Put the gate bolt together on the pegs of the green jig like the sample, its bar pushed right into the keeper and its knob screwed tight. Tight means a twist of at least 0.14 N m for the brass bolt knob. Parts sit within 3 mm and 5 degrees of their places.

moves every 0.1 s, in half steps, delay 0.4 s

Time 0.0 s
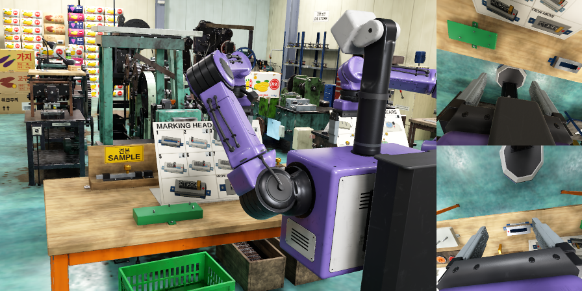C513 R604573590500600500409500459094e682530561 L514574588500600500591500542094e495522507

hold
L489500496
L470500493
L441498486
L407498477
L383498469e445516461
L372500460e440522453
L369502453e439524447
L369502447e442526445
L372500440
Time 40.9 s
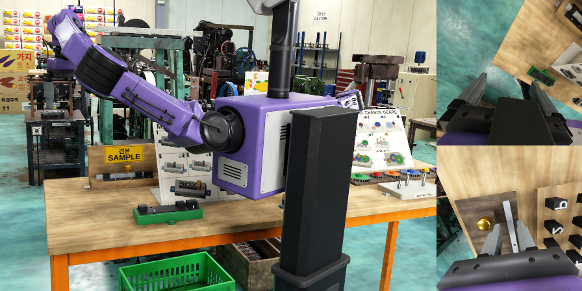C513 R576630724500600500539500408033e626551661 L396551563500600500574500567094e436519493

R502530500
R502522500
R502516500
R502512500
hold
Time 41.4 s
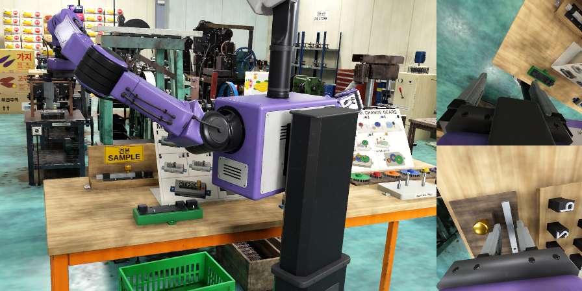C513 R576634724500600500539499408033e625551662 L396551563500600500574500567094e436519493

hold
hold
hold
R500498498500500500467
hold
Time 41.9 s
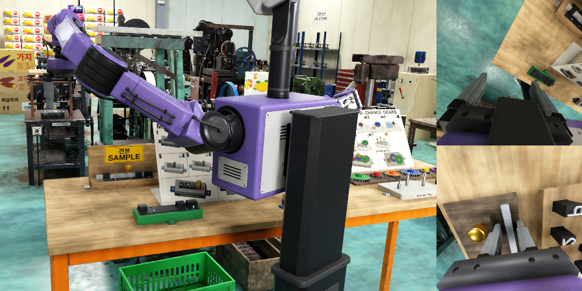C513 R576637724500600500539500408033e624551663 L396551563500600500574500567094e436519493

hold
R500500500
R500496500
R500484500
R502470500
R500450500
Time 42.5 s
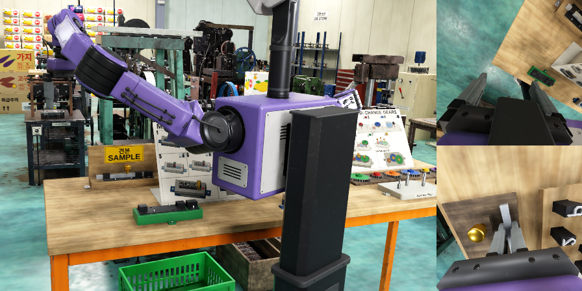C513 R576637724500600500539500408013e624551663 L396551563500600500574500567094e436519493

R500432498
R498406498
R498386498
R498370500
R500362500
R500358500
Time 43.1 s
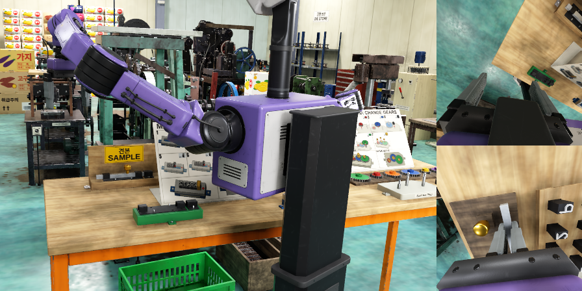C513 R576632724501600500539500408013e626551661 L396551563500600500574500567094e436519493

R500362500
R498372498
R498390498
R500416498
R500442498
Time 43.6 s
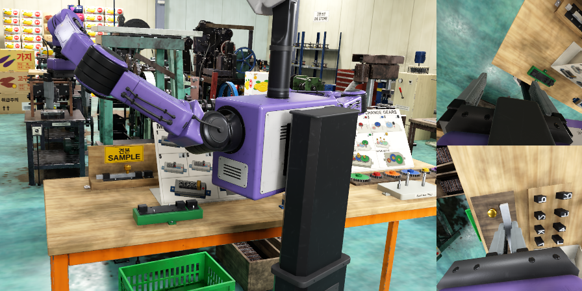C513 R576609724501600500539500408013e629550659 L396551563500600500574500567094e436519493

R500466498
hold
hold
hold
hold
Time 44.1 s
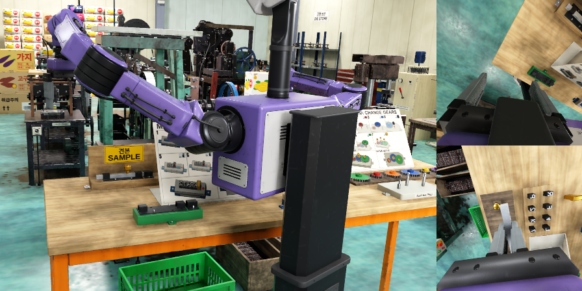C513 R576589724501600500539500408013e628545659 L396551563500600500574500567094e436519493

R500496498500500502500 B500500502
B500500508
B500500519
R498498498 B500500531
L497502494 B500500543
R496496499 B500500553
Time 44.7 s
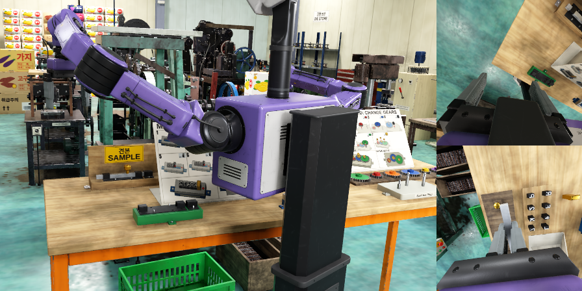C513 R575587724501600500540500408013e627545659 L396551562500600500574500567094e437519492

R496496499 B500500562
L499500496 B500500569
L501498496 B500500575
R498498498 B500500580
B500500583
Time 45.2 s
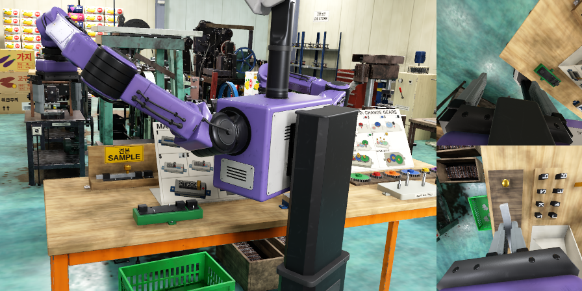C513 R551587726500600500552500414013e614545667 L395551541500600500564500577094e443519480

B500500585
B500500584
L502500498 B500500582
R502496498498500502500 B501500578
L502500500 B501500573
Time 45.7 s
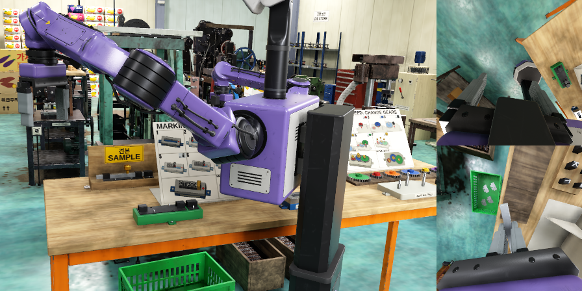C513 R502588719500600500573500432013e580544680 L403551499500600500541500591094e465519454

B500500566
B500500558
B500500548
R504498501 L500498502 B500500538
B500500526
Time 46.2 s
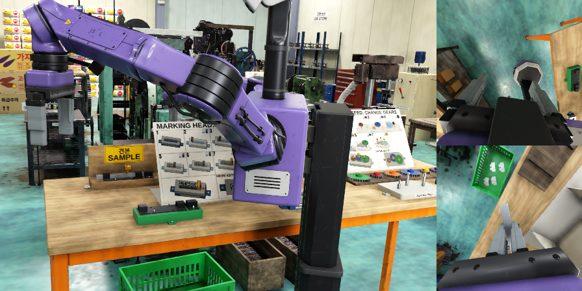C513 R457587699500600500589500454013e542544683 L422551460500600500515500599094e495519434

R503498504 B500500514
R503498504 L499500504
hold
hold
hold
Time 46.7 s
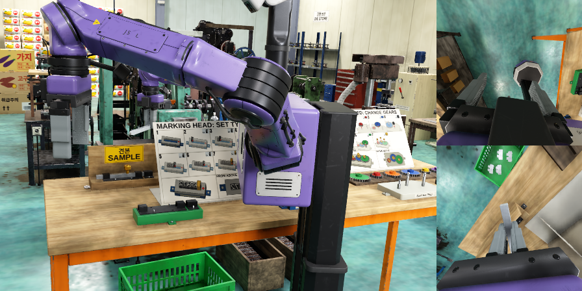C513 R437587684500600500595500468013e520545680 L436551442500600500500500600094e515519426

hold
R489496480
R475494460
R452488429498492500500
R433484404498480500500
R419482382498452500500
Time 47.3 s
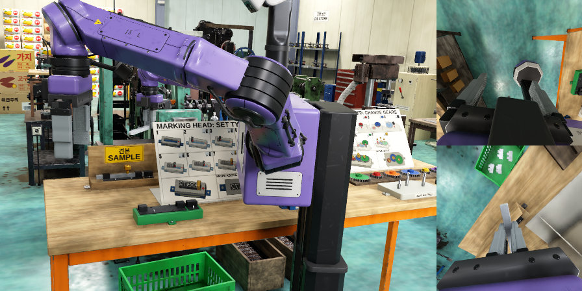C513 R437587684500600500595500468013e520545680 L435551443500600500500500600094e514519426

R416482370498422500500
R413484364496396501500
R415486364494378501500e403476443
R417488368494370501500
R424490371494364499500
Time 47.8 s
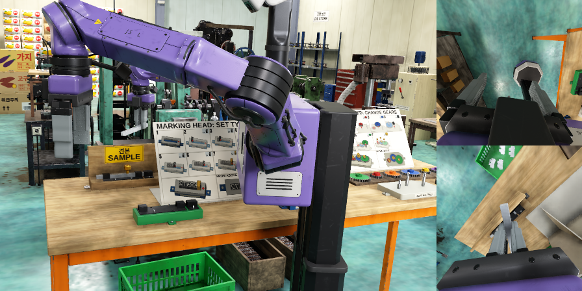C513 R428586672500600500597499476013e512536676 L435551443500600500500500600094e514519426

R428492372494362499500
R430494372495362497500
R431498367495362497500e407516414
R433502363497364496500
R436508359495368497500
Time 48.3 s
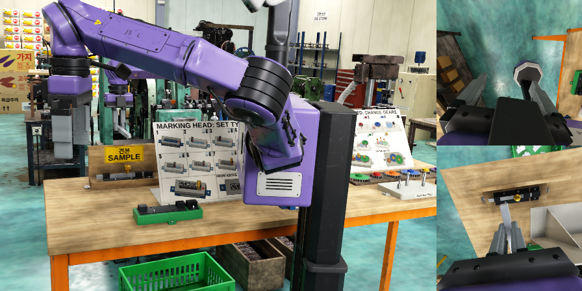C513 R412583647502600499587499549013e494530664 L435551443500600500500500600094e514519426

R440514356497376496500
R445520355497398496500
R453528352500422498500
R463534352500452500500
R472542355500474500500
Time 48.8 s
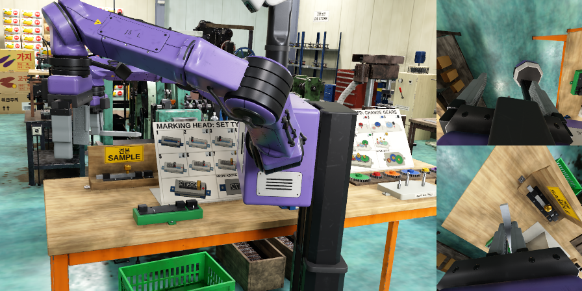C513 R399583622506600500516499599013e476532648 L435551443500600500500500600094e514519426

R485550359e468538394
R495560361
R512574364
R527584370
R543596383
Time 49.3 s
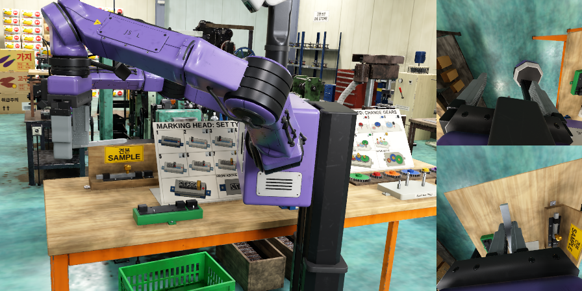C513 R390589594507600503466500594013e465537625 L435551443500600500500500600094e514519426

R555604402
R562618431
R560628460e495544519
R552622483
R542606497
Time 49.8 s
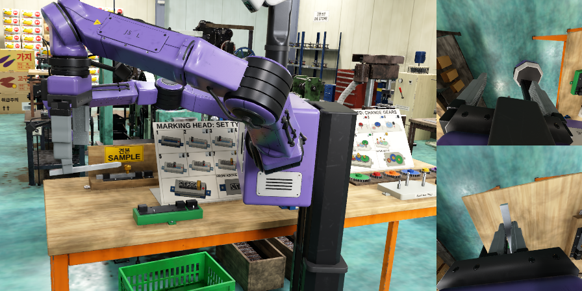C513 R393605567506600503464499593013e461545609 L435551443500600500500500600094e514519426

R529576503
R519552505
R513532504
R509522503
R506514501
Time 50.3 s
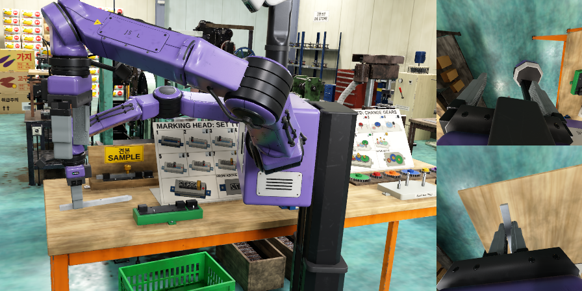C513 R402626560506600503464500593013e461552612 L435551443500600500500500600094e514519426

hold
hold
hold
R500498500502500498500
hold
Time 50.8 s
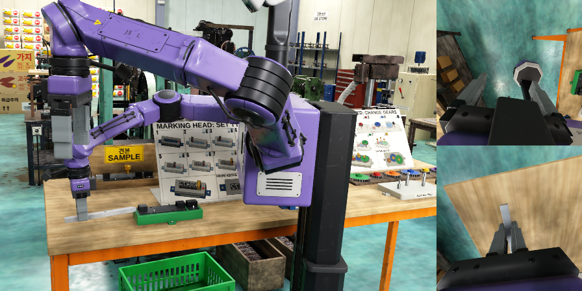C513 R405634560506600503465500593013e461555614 L435551443500600500500500600094e514519426

hold
hold
R502496502
R506494501500500500500
R511492502
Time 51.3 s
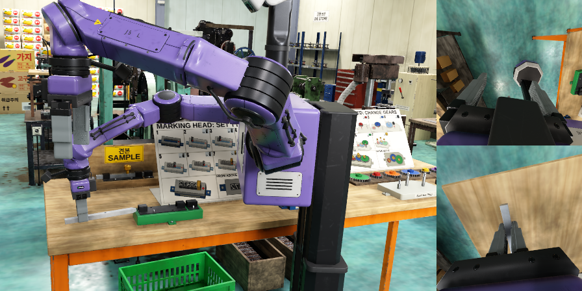C513 R405634560507600503464499593013e461555613 L435551443500600500500500600094e514519426

R513492504
R515494506
R515496506500498498500
R515498508501498496500
R515498506
R515498506501498496500
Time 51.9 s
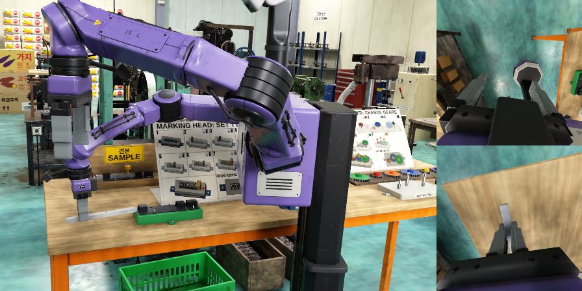C513 R406634560506600503465499593013e461554614 L435551443500600500500500600094e514519426

R513498506
R511498504
R507498505500504500500
R505498503500508500500
R504498501500508502500
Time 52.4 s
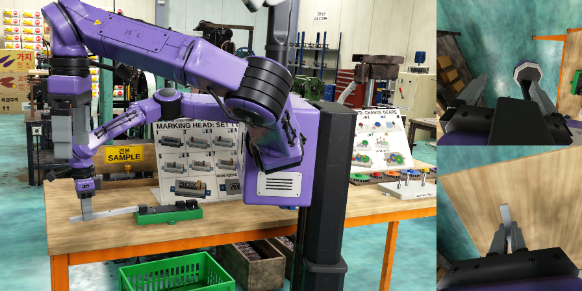C513 R409634562508600503464500593013e461553617 L435551443500600500500500600094e514519426

R504498499498508502500
R502496500499502506500
R502496500497500507500
R506494501497496507500
R509494503497496507500e507494527
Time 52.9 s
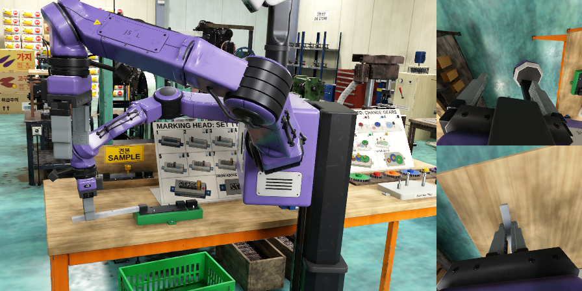C513 R410634562507600503466500594013e461552618 L435551443500600500500500600094e514519426

R507494503497496507500e506496525
R505496503
hold
hold
hold
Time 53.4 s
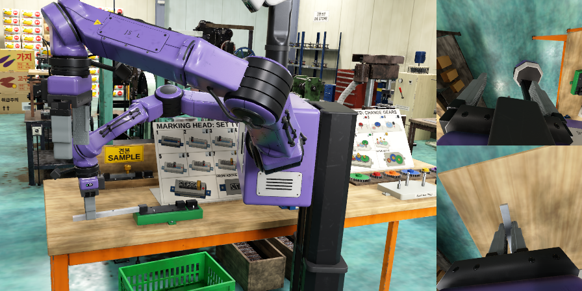C513 R410633562505600502465500594013e462551620 L435551443500600500500500600094e514519426

R507492503499500504500
R519486505499500506500
R543486513
R565490524
R583494533498500500500
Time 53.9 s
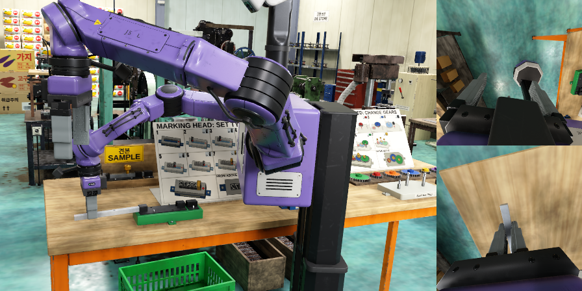C513 R411633563503600501465500594013e462551622 L435551443500600500500500600094e514519426

R593498537500500500500e528476572
R593498535498500500500
R586498532
R573498526500498502500
R558500519500496502500
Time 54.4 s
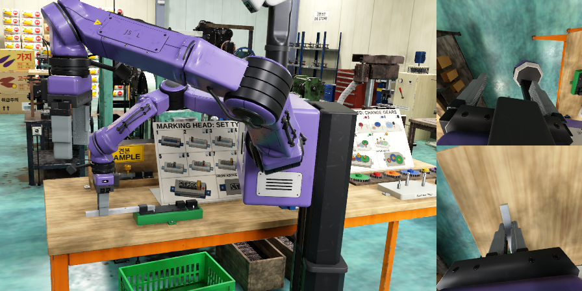C513 R420631566499600500465500594013e464547630 L435551443500600500500500600094e514519426

R545500513500494502500
R532500509
R521500507
R513500506500502500500
R507502507500506500500
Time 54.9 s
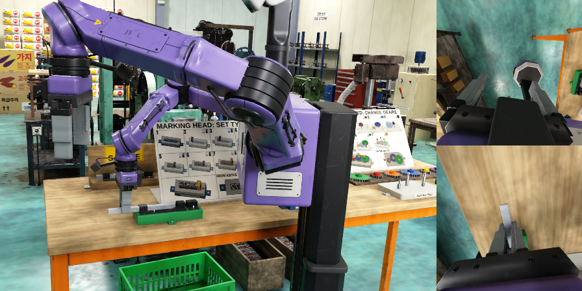C513 R435631571498600500464500593013e469543641 L436551443500600500500500600094e514519426

R503502508500510500500
R503500508500512500500
R505500505500512500500
R505500503500506498500
R506500499500498498500e501508504
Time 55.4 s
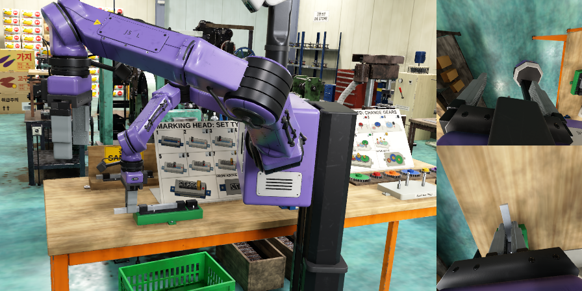C513 R438631573498600500464499593013e471542643 L435551443500600500500500600094e514519426

hold
hold
hold
R502500500
R502500500502500498500
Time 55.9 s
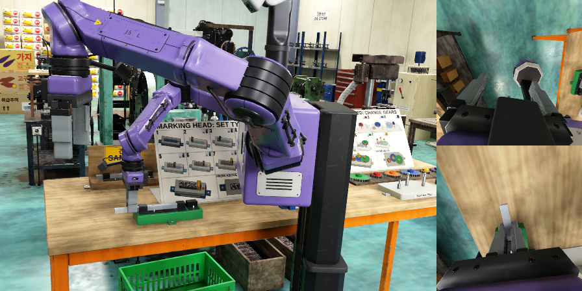C513 R439631574499600500467500594013e471542644 L435551443500600500500500600094e514519426

hold
hold
hold
R502502500500500500515
R502500500500500500513
hold
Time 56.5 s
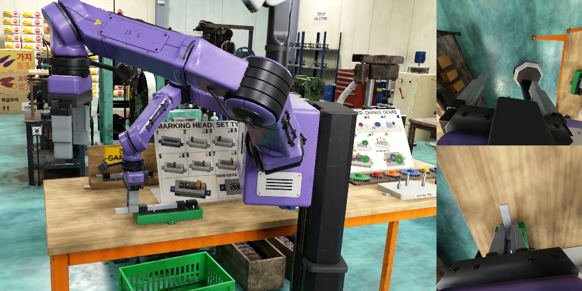C513 R439631573499600500466499594013e471542644 L435551443500600500500500600094e514519426

hold
R498500500
R489500498
R481500493
R467500487500498500500
R457500483
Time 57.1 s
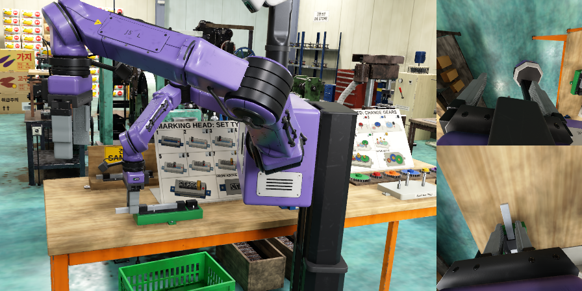C513 R439631573499600500466499594026e471542644 L436551443500600500500500600094e514519426

R454500481500498498500
R457500483500498498500
R467502487
R476502492
hold
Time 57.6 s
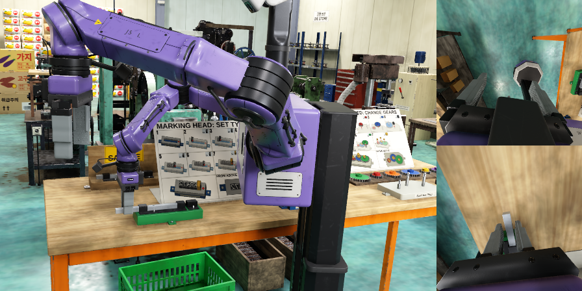C513 R434631571499600500465499594026e469543641 L436551443500600500500500600094e514519426

R494500499
hold
hold
hold
R500500500500500500473
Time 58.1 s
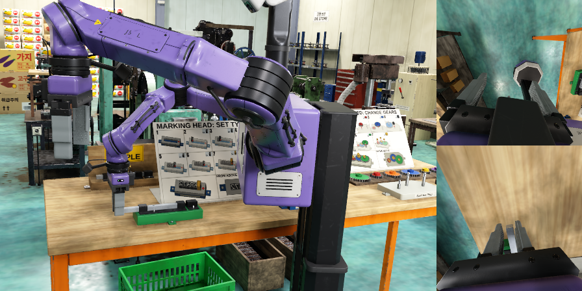C513 R429632569500600500464500593026e467544637 L435551443500600500500500600094e514519426

hold
hold
hold
R507500503
R517498505500498500500
R528498508
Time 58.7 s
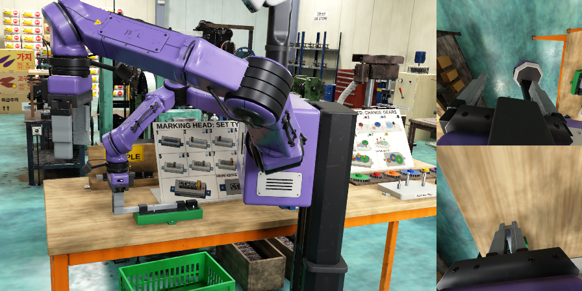C513 R429632569500600500464500593013e467544637 L436551443500600500500500600094e514519426

R534500509500496500500
R534500509500494498500e507502515
R529500505502494498500e507502515
R523500504
R515500506502500498500
R510500509500504498500
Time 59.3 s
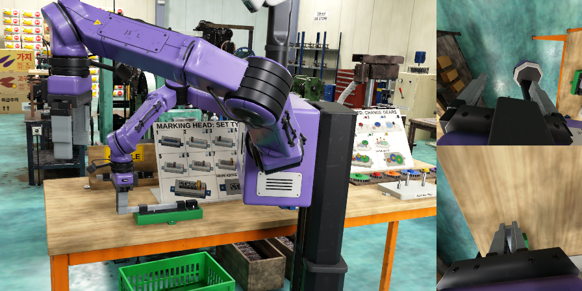C513 R432632570500600500463500593013e468543639 L435551443500600500500500600094e514519426

R504500512500510498500
R500500514500514498500
R498500514502514498500
R500500510
R503500504502500500500
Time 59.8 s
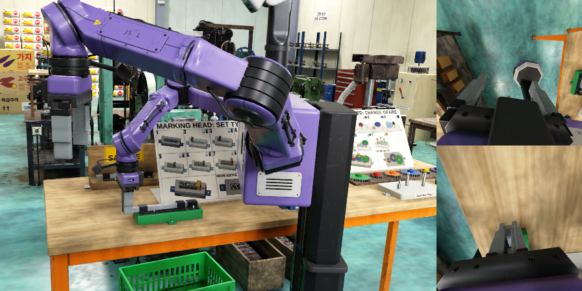C513 R436632572500600500463500593013e469543641 L435551443500600500500500600094e514519426

R506500499502494500500
R507500493500488500500
R509498492500486500500
R508498497500494500500
R506498501
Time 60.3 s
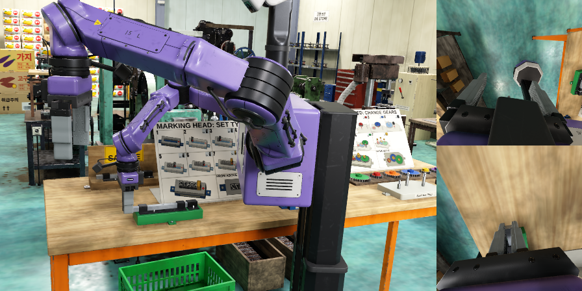C513 R436632573500600500467500594013e470543642 L436551442500600500500500600094e515519426

R505498503500502500500
R503498504
hold
hold
hold
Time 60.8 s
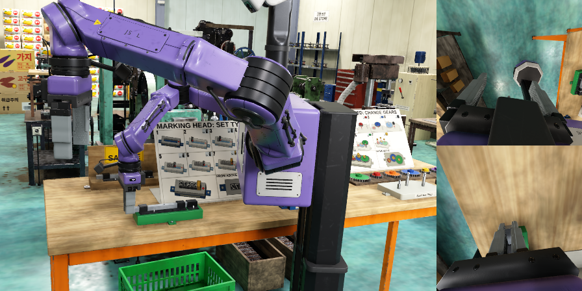C513 R437631572500600500463500593013e470543642 L435551443500600500500500600094e514519426

R504498501
R507498503
R513498504500502500500
R515498504
R515498504
R513500504
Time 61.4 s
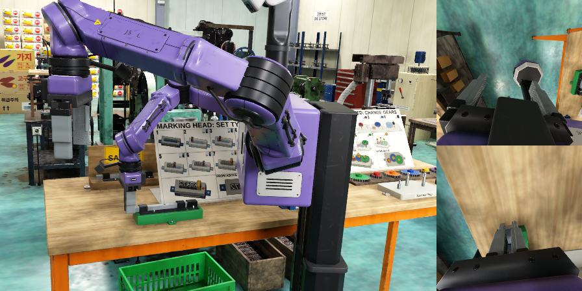C513 R437631572500600500463500593013e470543642 L435551443500600500500500600094e514519426

R511500506
R509500505
hold
hold
hold
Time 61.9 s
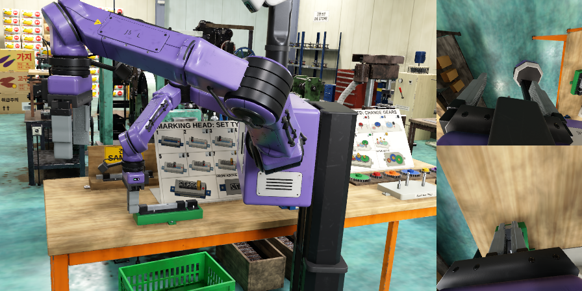C513 R440631573500600500464500593013e471542643 L435551443500600500500500600094e514519426

hold
R502500500500500500500
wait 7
R502500500500500500532
hold
hold
hold
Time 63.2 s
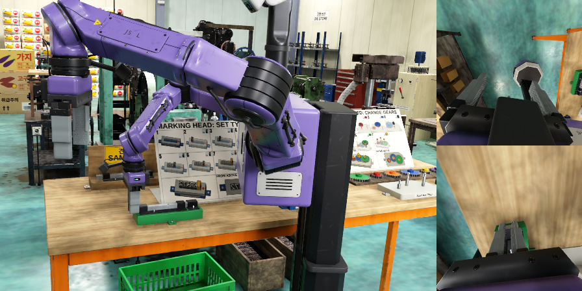C513 R440632573500600500464500593013e471542644 L435551443500600500500500600094e514519426

R500496502
R502484502
R504470501
R504450499
R502432500
R500404498
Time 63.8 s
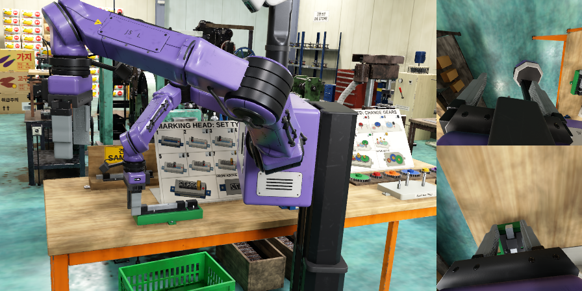C513 R440631573500600500464500593045e471542644 L436551443500600500500500600094e514519426

R498380500e526446512
R500360500e532438511
R502352502e534440511
R502350500
R500350498
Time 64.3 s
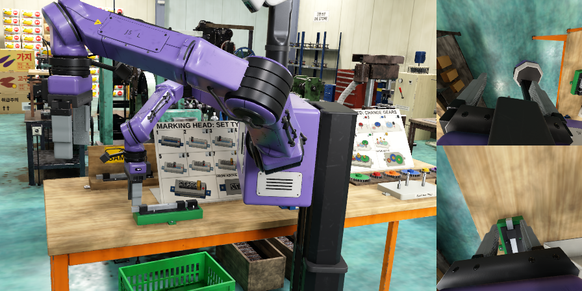C513 R441620573500600500464500593045e474534645 L435551443500600500500500600094e514519426

R500350498
R502352498
R504362499e531448489
R504376501
R502404502
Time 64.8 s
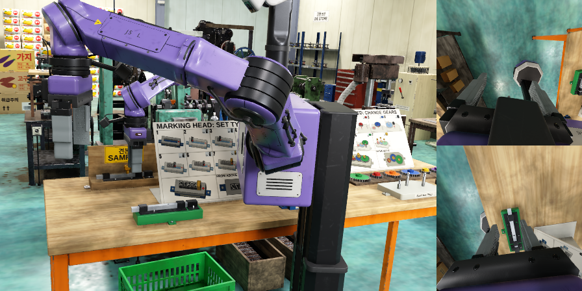C513 R441595574499600500464500593045e480525647 L436551443500600500500500600094e514519426

R500434502
R500462502
hold
hold
R500498500
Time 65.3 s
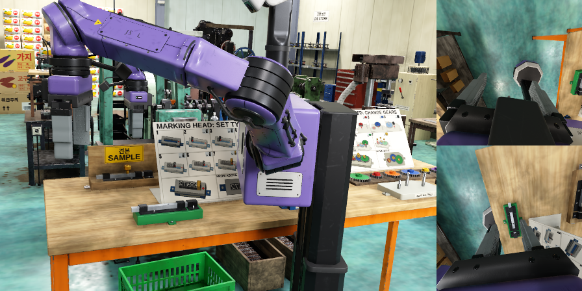C513 R441570573499600500464500593045e486515645 L436551443500600500500500600094e514519426

hold
hold
B500500499
B500500494
B500500484
B500500471
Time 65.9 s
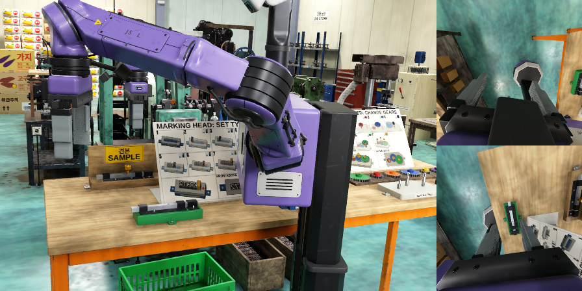C513 R441565574500600500464500593045e487513644 L436551443500600500500500600094e514519426

L499498504 B500500459
R499500506 B500500449
B500500440
R501500504 L499500504 B500500432
B500500425
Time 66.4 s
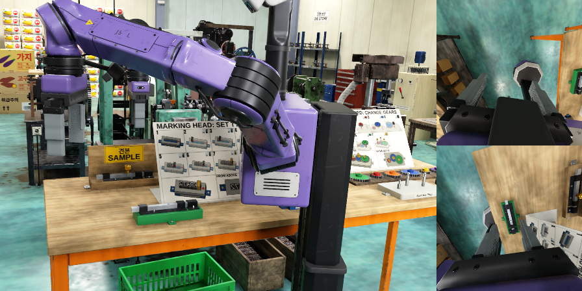C513 R443565579500600500469500595045e491513647 L430551449500600500506500600094e510519428

R502500502 B500500420
B500500417
B500500416
B500500416
B500500417
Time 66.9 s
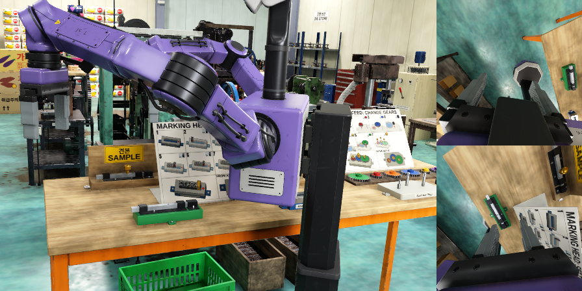C513 R453565604500600500492500600045e513513658 L410551480500600500528500596094e485519440

B500500420
B500500426
B500500433
B500500441
B500500450
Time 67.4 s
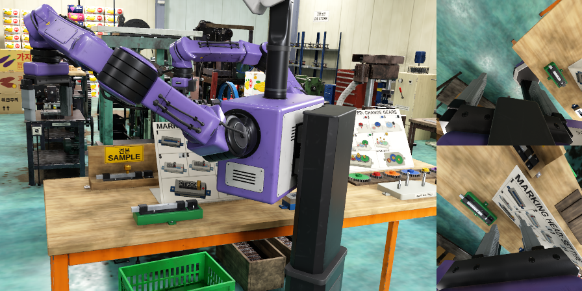C513 R474565630500600500521500598045e547513664 L397551524500600500555500584094e456519464

B500500460
R498500498 L499500496 B500500471
B500500483
R495500497 L499500494
R497500496
